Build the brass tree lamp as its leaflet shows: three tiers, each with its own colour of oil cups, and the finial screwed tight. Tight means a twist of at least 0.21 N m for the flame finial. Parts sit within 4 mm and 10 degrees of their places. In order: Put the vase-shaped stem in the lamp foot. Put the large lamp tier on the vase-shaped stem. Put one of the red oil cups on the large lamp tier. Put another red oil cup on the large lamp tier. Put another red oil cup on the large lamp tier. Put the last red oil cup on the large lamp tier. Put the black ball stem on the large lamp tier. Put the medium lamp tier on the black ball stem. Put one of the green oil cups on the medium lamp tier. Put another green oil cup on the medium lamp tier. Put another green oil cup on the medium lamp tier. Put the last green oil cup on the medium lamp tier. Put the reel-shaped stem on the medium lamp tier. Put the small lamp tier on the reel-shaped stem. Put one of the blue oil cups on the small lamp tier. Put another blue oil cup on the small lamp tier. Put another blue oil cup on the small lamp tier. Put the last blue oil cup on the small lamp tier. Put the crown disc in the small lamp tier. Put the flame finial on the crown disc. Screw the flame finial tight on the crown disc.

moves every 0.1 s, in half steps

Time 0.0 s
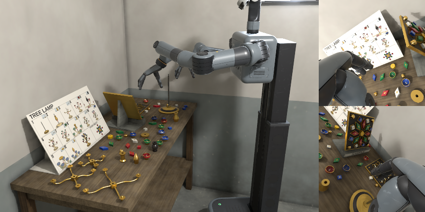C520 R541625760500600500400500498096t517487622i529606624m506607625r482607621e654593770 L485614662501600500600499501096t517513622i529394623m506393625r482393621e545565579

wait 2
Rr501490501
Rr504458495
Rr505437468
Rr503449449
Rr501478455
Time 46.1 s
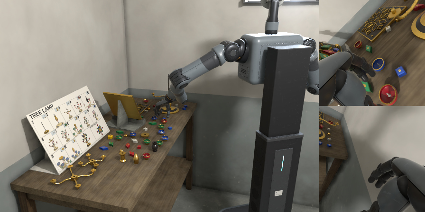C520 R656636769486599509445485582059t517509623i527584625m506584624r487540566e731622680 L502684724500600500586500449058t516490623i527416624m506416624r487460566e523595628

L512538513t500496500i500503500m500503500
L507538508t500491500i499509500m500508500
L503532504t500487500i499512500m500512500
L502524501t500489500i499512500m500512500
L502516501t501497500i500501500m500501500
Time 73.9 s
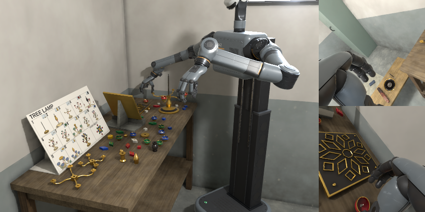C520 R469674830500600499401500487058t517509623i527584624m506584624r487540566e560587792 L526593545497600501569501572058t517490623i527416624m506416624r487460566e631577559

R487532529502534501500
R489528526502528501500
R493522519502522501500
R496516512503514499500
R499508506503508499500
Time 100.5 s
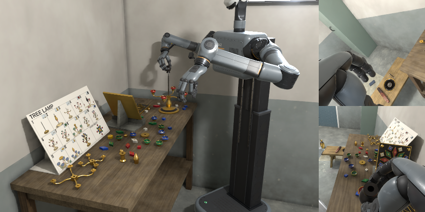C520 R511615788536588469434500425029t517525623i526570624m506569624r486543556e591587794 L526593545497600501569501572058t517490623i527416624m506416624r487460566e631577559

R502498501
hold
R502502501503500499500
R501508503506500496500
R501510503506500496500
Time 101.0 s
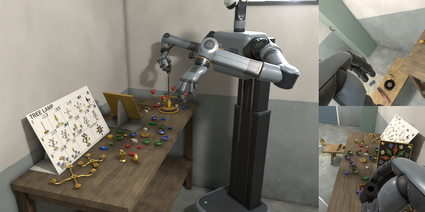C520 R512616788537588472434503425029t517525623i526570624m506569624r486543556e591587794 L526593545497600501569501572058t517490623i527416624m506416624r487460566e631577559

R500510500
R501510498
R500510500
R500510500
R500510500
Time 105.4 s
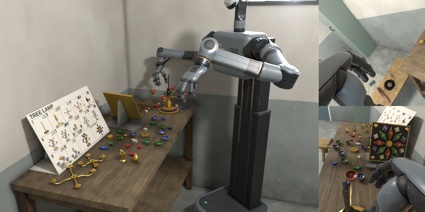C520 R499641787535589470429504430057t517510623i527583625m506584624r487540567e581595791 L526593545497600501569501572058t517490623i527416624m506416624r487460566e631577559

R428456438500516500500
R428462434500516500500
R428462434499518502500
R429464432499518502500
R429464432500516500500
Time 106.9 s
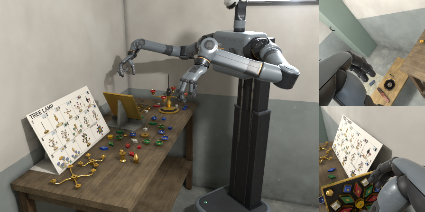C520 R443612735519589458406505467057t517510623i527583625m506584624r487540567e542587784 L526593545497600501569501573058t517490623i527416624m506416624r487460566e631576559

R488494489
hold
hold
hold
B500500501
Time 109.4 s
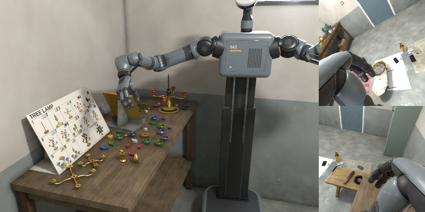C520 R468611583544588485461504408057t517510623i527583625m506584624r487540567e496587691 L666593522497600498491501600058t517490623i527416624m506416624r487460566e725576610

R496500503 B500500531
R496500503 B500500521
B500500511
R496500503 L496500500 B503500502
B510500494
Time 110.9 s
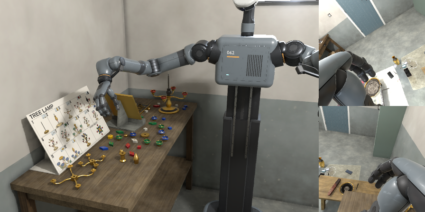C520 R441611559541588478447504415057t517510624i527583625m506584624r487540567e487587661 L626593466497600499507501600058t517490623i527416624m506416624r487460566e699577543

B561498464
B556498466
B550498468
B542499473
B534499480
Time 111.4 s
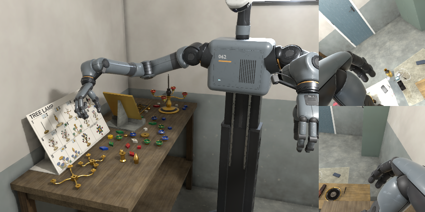C520 R421611553538588473437504423057t517510624i527583625m506584624r487540567e480587649 L593593438497600499520501598058t517490623i527416624m506416624r487460566e675576506

B524499486
R505496503 L506496505 B514499492
L508496506
hold
hold
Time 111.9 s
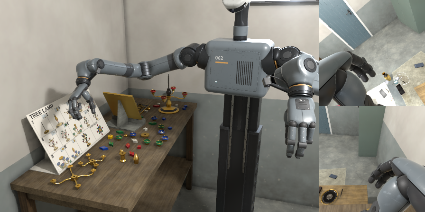C520 R417611552538588472435504424057t517510623i527583625m506584624r487540567e477587646 L586593433497600499522501598058t517490623i527416624m506416624r487460566e670576498

hold
hold
hold
hold
hold
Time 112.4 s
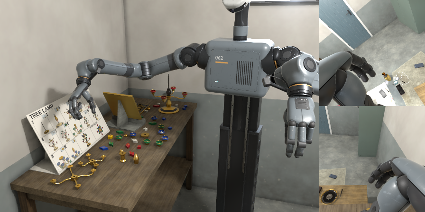C520 R417611552538588472435504425057t517510623i527583625m506584624r487540567e478587646 L585593433497600499522501597058t517490623i527416624m506416624r487460566e669576498

hold
hold
Ri500501500 B500500500
Rt500496501i500505501m500492498
Rt500488501i501513501m500475485
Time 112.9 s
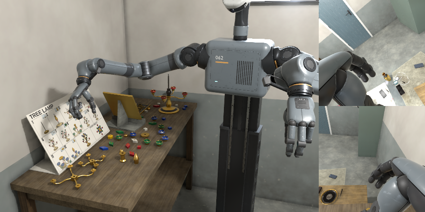C520 R417611553537588472434504425058t517509624i527585625m506582624r487540567e478587646 L585593433497600499523501597058t517490623i527416624m506416624r487460566e669576498

Rt500482499i502518500m500466468
Rt500483497i501515498m500471456
Rt500489497m500486471
Rt500494499
Rm500499494
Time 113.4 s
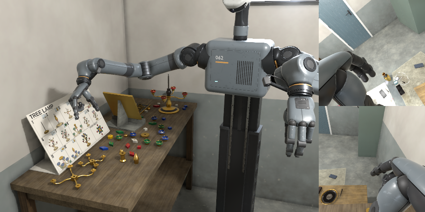C520 R417611553537588472434504425070t516488622i529605624m506544579r487540567e478587646 L586593433497600499523501597058t517490623i527416624m506416624r487460566e669576498

Ri500501500
Rm500500497
hold
hold
hold
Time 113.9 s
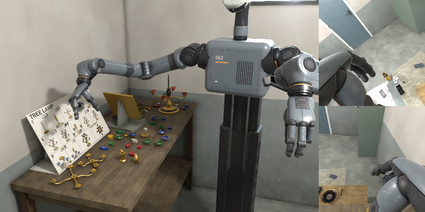C520 R417611553537588472434504425071t516487622i529606624m506544575r487540567e478587646 L586593433497600499522501597058t517490623i527416624m506416624r487460566e669576498

R496514503500508500500t500511502i499496501
R491528504500516500500t500516502i499490501
R487544507500522500500t500516501i499489501
R483554511501528498500t500512500i499488500
R480564512501534498500t500511500i499488500
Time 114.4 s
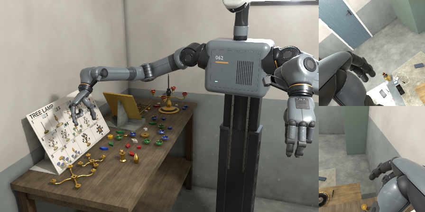C520 R413621554532588466421505439044t517506624i528590625m506544575r487540567e480590648 L586593433497600499522501597058t517490623i527416624m506416624r487460566e669576498

R480568512500538500500t500509500i499488500
R480570512500538500500t500504500i499493500
R480570512500538500500t501511499i500494500m500500499r500500499
R480570512502538501500t500499500i500498500m500500499r500500501
R478570511503538499500t500501500i500496500m500500501r500500501
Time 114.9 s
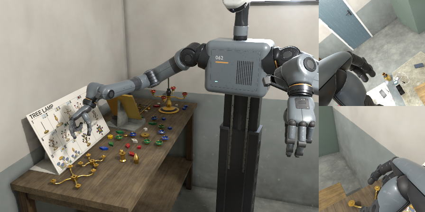C520 R407640557519588457405506470030t517516623i527580625m506544574r487540567e486599649 L586593433497600499523501597058t517490623i527416624m506416624r487460566e669576498

R478570511501538498500t500508499i499487498m500500499r500500499
R478572511500538500500t500501500i500498500m500500501r500500499
R478572511502538501500
R480570512502538501500m500500501r500500501
R479570510500538500500
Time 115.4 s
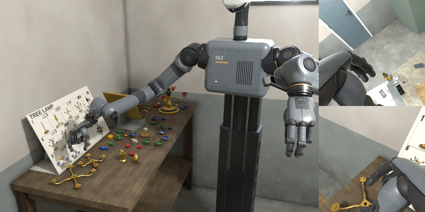C520 R400659560504588454400507505028t517516624i526577625m506544575r487540567e492611642 L586593433497600499523501597058t517490623i527416624m506416624r487460566e669576498

R479572510501540498500t500499500e519538454
R479572510503540499500e515532449
R482570509502538501500
R486564506502534501500
R490556506503530499500
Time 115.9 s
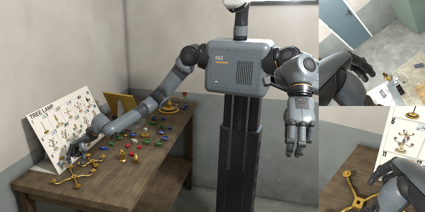C520 R395678562489589455408508538028t517516624i526577625m506544575r487540567e496619628 L586593433497600499522501597058t517490623i527416624m506416624r487460566e669577498

R494542504500522500500
R496530503500516500500
R499516502
hold
hold
hold
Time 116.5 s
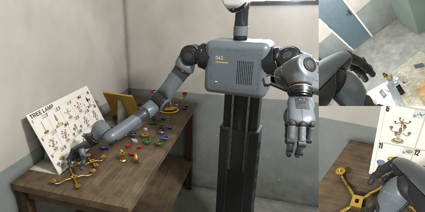C520 R394683563485589457412508547028t517516624i526577625m506544575r487540567e497621622 L586593433497600499522501597058t517490623i527416624m506416624r487460566e669577498

R497506492
R495516484
R493526478502498501500
R493532478t500503500i500497500
R495530484t500509500i499492500
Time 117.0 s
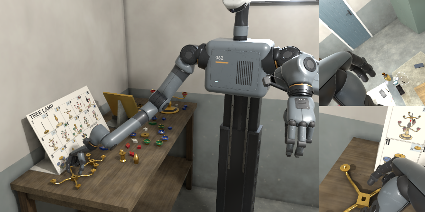C520 R393688559486589457412508546027t517516624i526576625m506544575r487540567e496621615 L586593433497600499522501597058t517490623i527416624m506416624r487460566e669577498

R497526492t500512500i499488500
R501520498t500511500i499488500
R502514501t500504500i500497500
Rt501508498i499491497m500500498r500500499
Rt502523492i498477490m500500497r500500497
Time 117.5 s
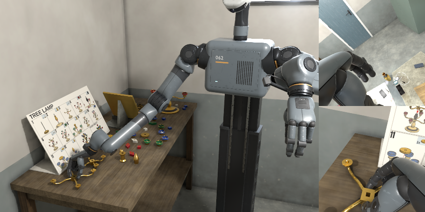C520 R392693558485589457412507546011t517527624i525565625m506544575r487540567e495620611 L586593433497600499522501597058t517490623i527416624m506416624r487460566e669577498

R499502502t504536484i497465481m500500497
Rt505536483i497465480m500500497r500500497
Rt507537483i497463479m500500497r500500497
Rm500500497r500500497
Rt511535484m500500497r500500497
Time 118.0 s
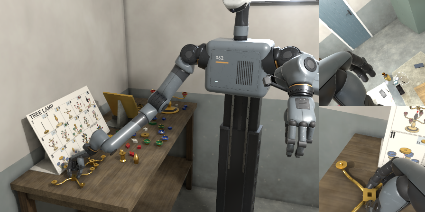C520 R392693558485589457412508546006t512531622i525563624m506544570r487540562e495620611 L586593433497600499522501597058t517490623i527416624m506416624r487460566e669577498

Rt511535483i497463479m500500497r500500497
hold
Rm500500497r500501497
R500492500
R499472502
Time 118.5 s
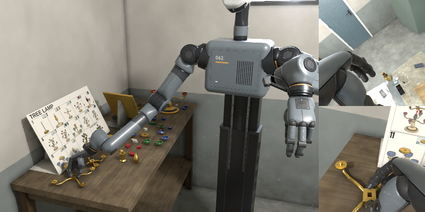C520 R393692558486590458412508546006t511531622i525563624m506544565r487541557e495620611 L586593433497600499522501597058t517490623i527416624m506416624r487460566e669577498

R498444499499492502500t512535483m500501498r500501499
R499422497499480502500e492492554
R502410496500470500500t514536483r500501499e483482563
R501402494498464499500e477474562
R502398492498462499500e473466558
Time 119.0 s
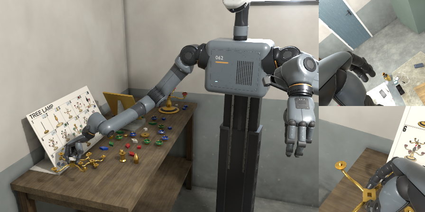C520 R393671557495589455403508525006t512531622i525563624m506545563r486542556e493617625 L586593433497600499523501597058t517490623i527416624m506416624r487460566e669577498

R501398489500460500500e469460552
R501398489500460500500e466454545
R503398490498462499500e465450538
R502396492498462499500t514536482i497462478
R502396492498460499500
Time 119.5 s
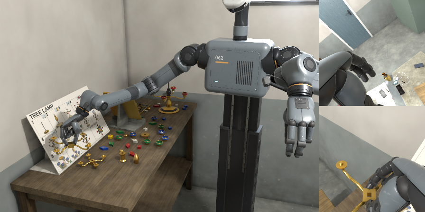C520 R394645555512589456401508489007t513531622i525563624m506545563r486543556e484605637 L585593433497600499523501597058t517490623i527416624m506416624r487460566e669576498

R502396492498460499500
R501396489500462500500
R501396489500462500500
R501396489498462499500
R502404492498464499500
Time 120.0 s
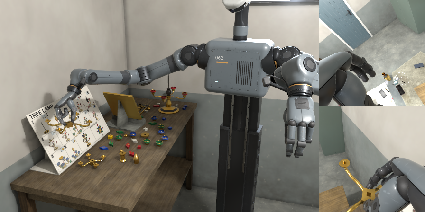C520 R396618552527589463411508455008t516530623i525563624m506545563r486543556e476592637 L585593433497600499522501597058t517490623i527416624m506416624r487460566e669576498

R502412492498468499500
R501428494500474500500
R500446496500482500500
R501468498500488500500
hold
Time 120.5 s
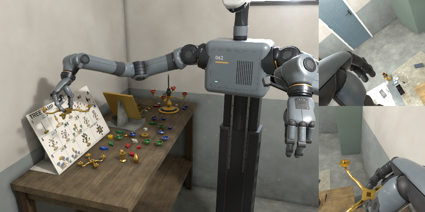C520 R396604551533589469421508439008t516530623i525563624m506545563r486543556e471584632 L585593433497600499522501597058t517490623i527416624m506416624r487460566e669576498

R502496501
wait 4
R502496501
hold
hold
hold
B499500498
B497500492
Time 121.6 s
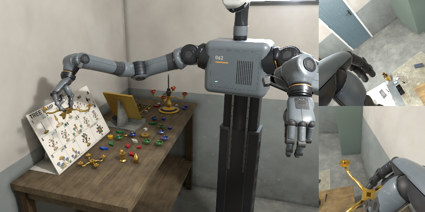C520 R396604551533589469421508439008t516530623i525563624m506545563r486543556e471584632 L585593433497600499523501597058t517490623i527416624m506416624r487460566e669576498

B494500483
R501496503 B491500473
R501496507 L499496506 B488500464
R500496509 B484501456
Rt512537482 B481501449
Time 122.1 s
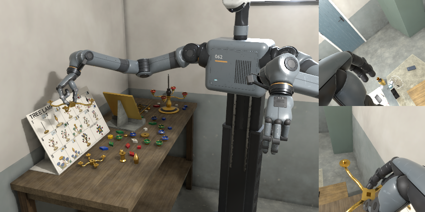C520 R395604577530589466415508447008t516530623i525563624m506545563r486543556e477584650 L570593439497600500533501594058t517490623i527416624m506416624r487460566e661577495

R502496505 L501498503 B479501443
B477501437
R504496502 B475502431
R503496504 B473502426
R503496504498502499500 L501498503 B472502422
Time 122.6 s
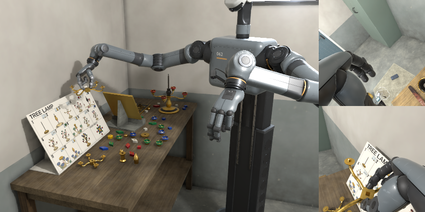C520 R402604637520589460405508469008t520529623i525563624m506545563r486543556e499583688 L538593461497600501554501584058t517490623i527416624m506416624r487460566e640577493

R503496504t506538481 B471502420
B470503418
R504496500 B470503417
B470503418
B470503420
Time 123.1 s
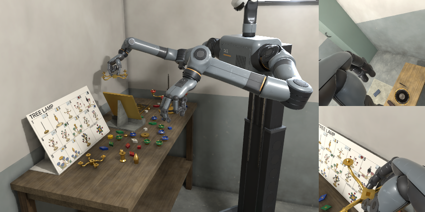C520 R431604709507589454400508501008t519530623i525563624m506545563r486543556e539584726 L507593499497600501578501563058t517490623i527416624m506416624r487460566e613577498

B470503422
B471502425
B473502430
B475502434
R500496496 B478502438
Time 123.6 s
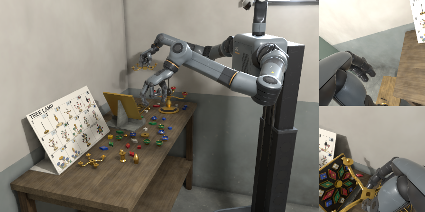C520 R476604763494589454404508528008t519530623i525563624m506545563r486543556e585584749 L490593540498600502592501539058t517490623i527416624m506416624r487460566e592577510

B480502445
R497498496 L500502496 B482502452
B484501460
R498496495t506537482i497462478 B487501468
L501500494 B491501475
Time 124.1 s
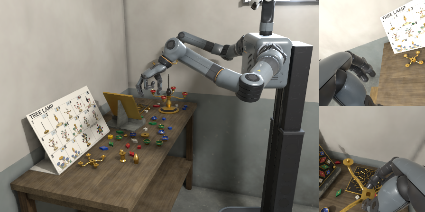C520 R511604788486589456411508545008t518530623i525563624m506545563r486543556e615584756 L486593567498600502597502522058t517490623i527416624m506416624r487460566e581577519

B494501482
R495498497501498498500 L498502495 B497501491
hold
hold
hold
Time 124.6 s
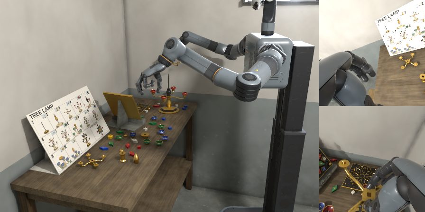C520 R516604792486589457412508547007t515530623i525563624m506545563r486543556e620583757 L486593571498600502598501519058t517490623i527416624m506416624r487460566e580576521

Rt511537482
hold
hold
hold
hold
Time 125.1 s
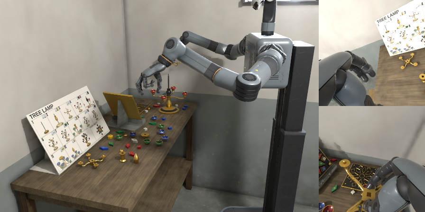C520 R517604792485589457412508547007t516530623i525563624m506545563r486543556e620583757 L486593571498600502598501519058t517490623i527416624m506416624r487460566e580577521

hold
R496512495 B500500500
R491530491
R486546488
R484554487500498500500
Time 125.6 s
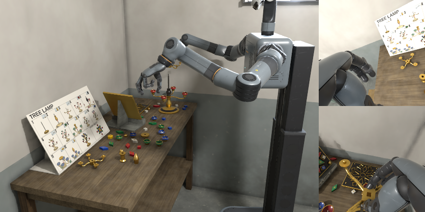C520 R515610791486589457412508547008t516530623i525563624m506545563r486543556e620586756 L486593571498600503598501519058t517490623i527416624m506416624r487460566e580577521

R487546491
R494532495
R499514497
hold
R503498499
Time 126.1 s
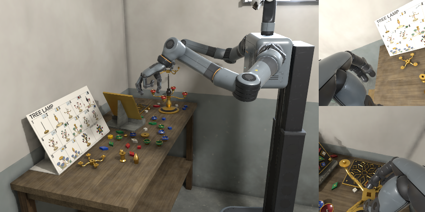C520 R513618789486589456412508546008t516530623i525563624m506545563r486543556e618589755 L486593571498600502598501519058t517490623i527416624m506416624r487460566e580577521

hold
R501498498
R502500496504510500500
R503504495507518499500
R504506497506514501500
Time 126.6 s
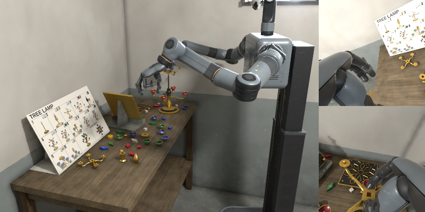C520 R513619789483590461416507553008t516530623i525563624m506545563r486543556e621590755 L486593571498600502598501519058t517490623i527416624m506416624r487460566e580577521

R501506498
R501508498500500500500
R500510500
R500510500
R501506498
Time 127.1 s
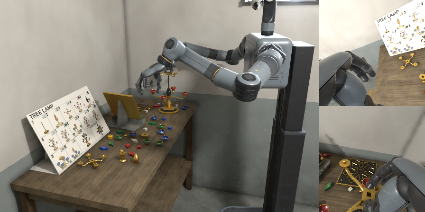C520 R513623789482590461416507554008t516530623i525563624m506545563r486543556e622592754 L486593571498600502598501519058t517490623i527416624m506416624r487460566e580577521

R503506499
R503506499t511537482
R501508498
R500508500
R502508501
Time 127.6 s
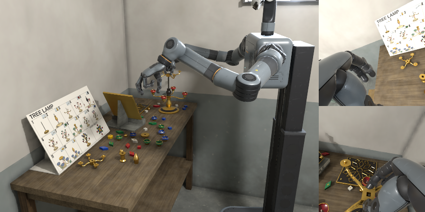C520 R513625789482591461416507554008t517530623i525563624m506545563r486543556e622593754 L486593571498600503598501519058t517490623i527416624m506416624r487460566e580577521

R501508498
R501508498
R501508498
hold
hold
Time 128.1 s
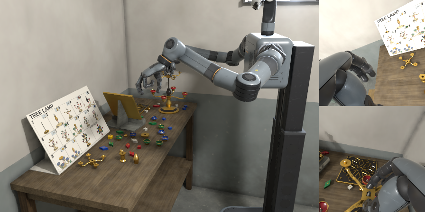C520 R513628789482591461416507554008t517530623i525563624m506545563r486543556e622594753 L486593571498600502598501519058t517490623i527416624m506416624r487460566e580577521

hold
R501516498
R501538498
R501562498
R501576498
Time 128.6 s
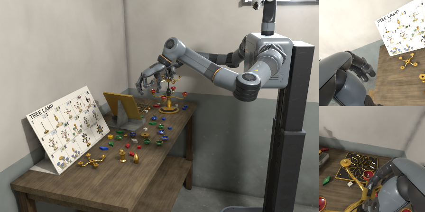C520 R513638789482590461416507554008t517530623i525563624m506545563r486543556e622596752 L486593571498600502598501519058t517490623i527416624m506416624r487460566e580577521

R501570498
R501554498
R501534498
R502522496
hold
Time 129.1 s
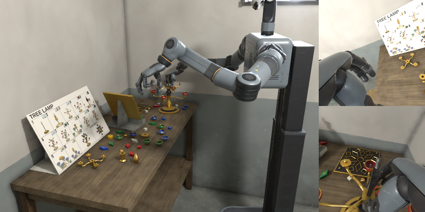C520 R513649789482590461416506554008t517530623i525563624m506545563r486543556e620601749 L486593571498600502598501519058t517490623i527416624m506416624r487460566e580577521

R501502498
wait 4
Rt505520493i498479491
Rt500499500i500499500
Ri500501500
R501500498t500499500i500501500
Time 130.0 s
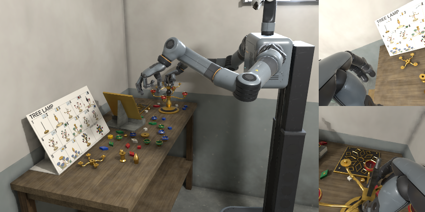C520 R513649789482590461416507554011t516528623i525566625m506545563r486543556e620601749 L486593571498600503598501519058t517490623i527416624m506416624r487460566e580577521

Rt501499500i500501500
Rt501498500i500502500
Rt501490500i501508500m500499504r500499504
Rt500487500i501513500m500500506r500499505
Rt500490500i501509500m500500506r500499505
R501500503i500503500m500500506r500499506
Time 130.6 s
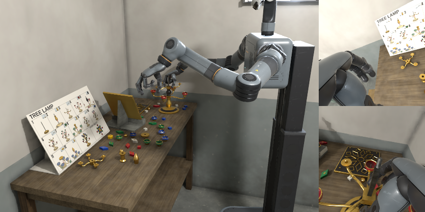C520 R513649789482590461416507554029t517516623i526578625m506545569r487541561e620601749 L486593571498600503598501519058t517490623i527416624m506416624r487460566e580577521

Rt500499500m500499505r500499505
Rm500499504r500499504
hold
Rm500500501r500500501
R503490504
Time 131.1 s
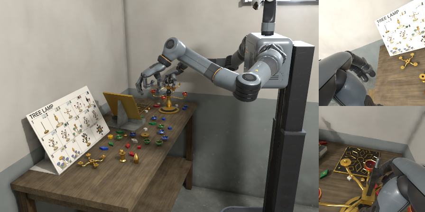C520 R513649789482590461416507554029t517515623i526577625m506543575r487540566e620601749 L486593571498600503598501519058t517490623i527416624m506416624r487460566e580577521

R506472510
R510452521
R513432527501502498500
R511416523504504497500
R503406511506506496500e512458524
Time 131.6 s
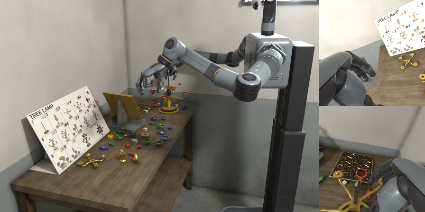C520 R516632795483591463417507556029t517515623i526577625m506544575r487540566e622595752 L486593571498600503598501519058t517490623i527416624m506416624r487460566e580577521

R488408485507506495500e506462519
R471426451508506493500
R459450427508508493500
R453470413507508495500
R453488407507508495500
